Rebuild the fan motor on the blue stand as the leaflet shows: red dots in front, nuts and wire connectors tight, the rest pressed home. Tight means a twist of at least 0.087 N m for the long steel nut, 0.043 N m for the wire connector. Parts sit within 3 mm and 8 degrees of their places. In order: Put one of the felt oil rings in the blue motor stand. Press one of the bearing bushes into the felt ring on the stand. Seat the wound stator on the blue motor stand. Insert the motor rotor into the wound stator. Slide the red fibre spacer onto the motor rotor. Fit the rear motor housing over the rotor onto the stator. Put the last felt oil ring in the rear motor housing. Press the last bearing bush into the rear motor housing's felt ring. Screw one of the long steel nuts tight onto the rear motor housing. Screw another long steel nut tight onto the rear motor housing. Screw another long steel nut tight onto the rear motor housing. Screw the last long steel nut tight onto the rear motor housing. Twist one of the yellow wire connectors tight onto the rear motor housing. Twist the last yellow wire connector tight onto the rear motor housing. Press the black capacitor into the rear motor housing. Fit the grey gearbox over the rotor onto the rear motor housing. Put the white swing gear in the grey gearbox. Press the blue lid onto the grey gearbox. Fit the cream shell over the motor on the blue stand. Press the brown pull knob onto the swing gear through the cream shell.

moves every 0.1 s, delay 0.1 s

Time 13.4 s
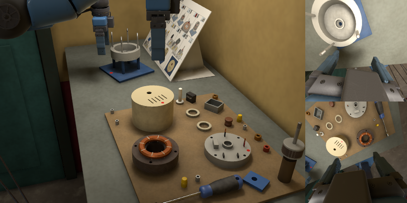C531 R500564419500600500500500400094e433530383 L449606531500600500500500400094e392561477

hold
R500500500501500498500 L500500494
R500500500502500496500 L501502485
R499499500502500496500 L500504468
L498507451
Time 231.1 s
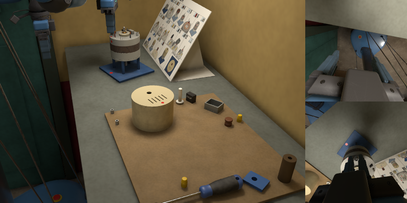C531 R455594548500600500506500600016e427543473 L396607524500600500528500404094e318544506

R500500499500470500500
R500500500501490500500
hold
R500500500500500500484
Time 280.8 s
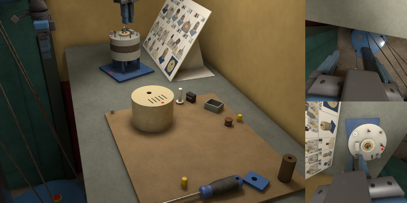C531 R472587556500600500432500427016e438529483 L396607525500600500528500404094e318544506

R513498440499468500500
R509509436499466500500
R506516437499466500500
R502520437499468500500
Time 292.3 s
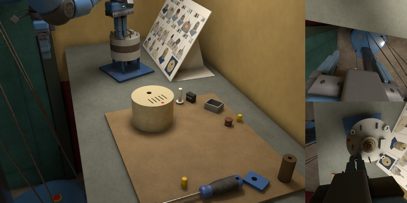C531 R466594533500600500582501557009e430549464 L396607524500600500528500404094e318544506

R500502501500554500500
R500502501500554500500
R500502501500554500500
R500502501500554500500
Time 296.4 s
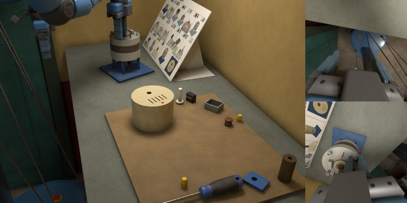C531 R466595533499600499453499412016e430549463 L396607524500600500528500404094e318544506

R500500500500448500500
R500500500500448500500
R500500500500447500500
R500500500500447501500
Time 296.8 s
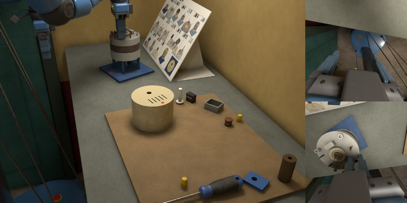C531 R466595533500600500540500408016e430549463 L396607524500600500528500404094e318544506

R500499500500448501500
R500499500500448500500
R500500500500447500500
R499500500500447500500
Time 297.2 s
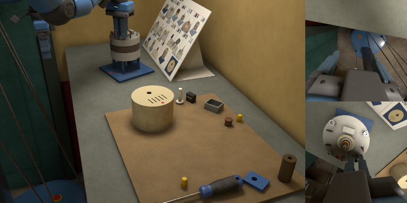C531 R466595533499600499594500465016e430549464 L396607524500600500528500404094e318544506

R500499500501448500500
R500499500501448500500
R500500500500448500500
R500500500500447500500
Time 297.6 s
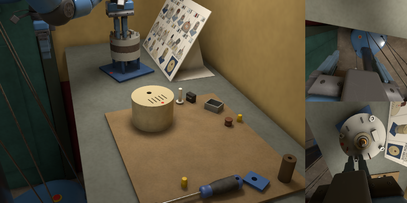C531 R466595533499600500590501543016e430549463 L396607524500600500528500404094e318544506

R500500500500447500500
R500500500500448500500
R500500500500448500500
R500499500500448501500
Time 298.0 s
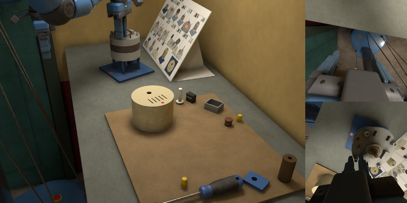C531 R466595534500600499531501595016e430549464 L396607524500600500528500404094e318544506

R500500500500449501500
R500500500501465500500
hold
R500500500500498500500
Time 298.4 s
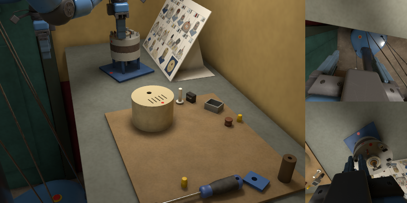C531 R466595533499600500471500596016e430549464 L396607524500600500528500404094e318544506

R500500500500500500484
hold
hold
hold
hold
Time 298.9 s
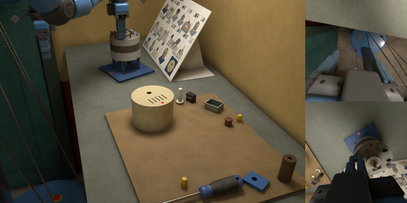C531 R466595533499600499471500596010e430549463 L396607524500600500528500404094e318544506

hold
R499500500500501500500
R499500500500518500500
R499500500500540500500
R499500500500550500500
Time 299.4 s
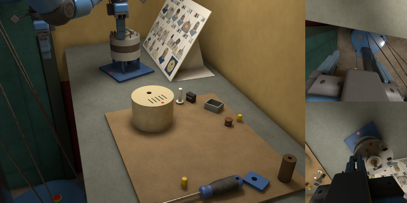C531 R466595533499600500482500598009e430549463 L396607524500600500528500404094e318544506

R499500501499552500500
R499500501499552500500
R499500501500552500500
R499500501500553500500
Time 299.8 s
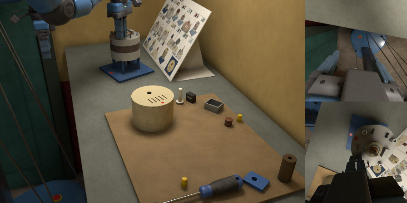C531 R466595533500600499556501583009e430549464 L396607524500600500528500404094e318544506

R499500501500553500500
R499500501500552500500
R499499501500552500500
R500499501500553500500
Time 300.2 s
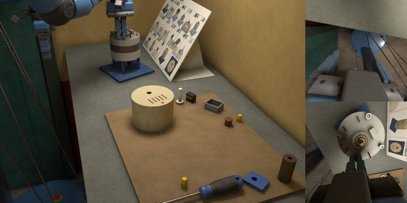C531 R466595533499600500599501516009e430549463 L396607524500600500528500404094e318544506

R500500501499553500500
R500499501499552500500
R500499501500552499500
R500499501500553499500
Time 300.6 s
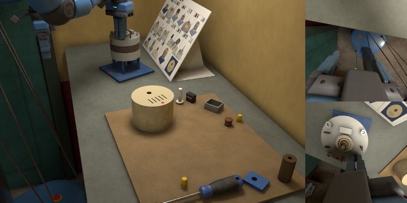C531 R466595533499600499580500440009e430549464 L396607524500600500528500404094e318544506

R500499501500553500500
R500499501500552500500
R500499501500552499500
R501499501500553499500
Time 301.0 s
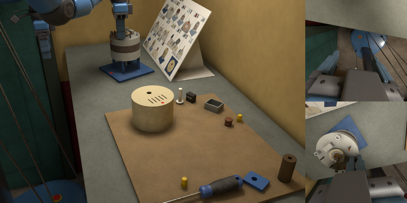C531 R466595533499600499512499401009e430549463 L396607524500600500528500404094e318544506

R501499500500553500500
R501499500500552500500
R501500500499552499500
R501500500499552499500
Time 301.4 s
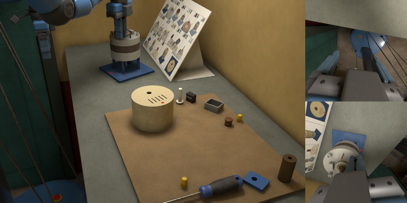C531 R466595533499600500437499422009e430549463 L396607524500600500528500404094e318544506

R501500500500553500500
R500500500500553500500
R500500500500551499500
R500500500500534499500
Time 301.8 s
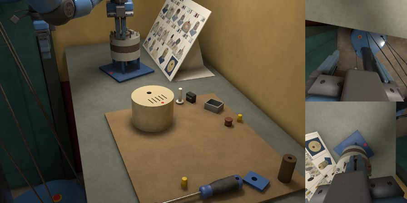C531 R466595533499600500400499492009e430549463 L396607524500600500528500404094e318544506

R500500499500513500500
hold
hold
hold
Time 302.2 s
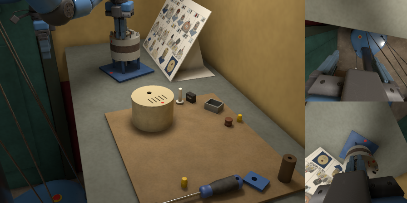C531 R466595533500600500403500523009e430549463 L396607525500600500528500404094e318544506

hold
R500500500500500500515
R500500500500500500507
hold
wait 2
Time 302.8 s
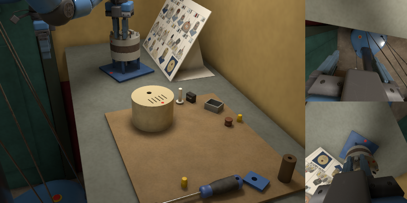C531 R466595533500600500403500523024e430549463 L396607524500600500528500404094e318544506

hold
hold
hold
R499499500500492500500
